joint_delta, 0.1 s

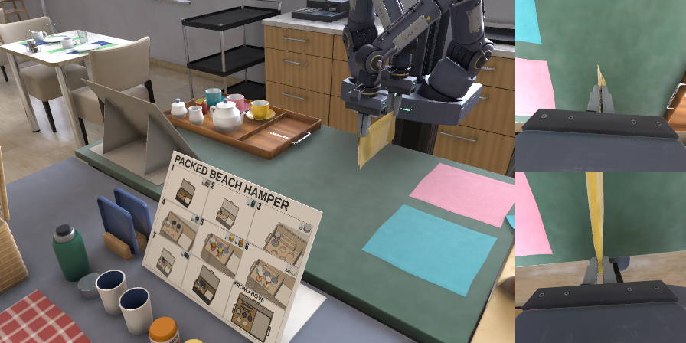R joints -47 43 2 114 -23 40 69, 298 61 154, 0 0 -100, -2 -100 0, 10. L joints -19 48 0 88 -24 53 34, 505 57 154, 0 0 -100, -2 -100 0, 2. Torso joints 575. Base. Camera 1592 557 711, -65 -56 -51, -64 77 -3

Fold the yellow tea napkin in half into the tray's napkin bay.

R500500500500500500500496 L500500500500500500500498 B500500500
